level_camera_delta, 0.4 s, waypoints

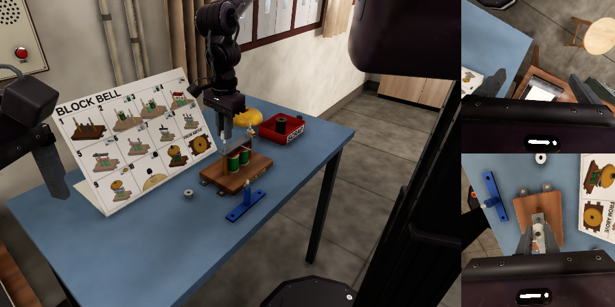R -18 397 697, 0 100 0, -70 0 72, 19. L -220 225 205, 0 100 0, -29 0 -96, 110. Base. Camera 1382, 0 56 83, 100 0 0

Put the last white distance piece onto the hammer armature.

R501506500500500500492 L500500500500500500500 B500500500
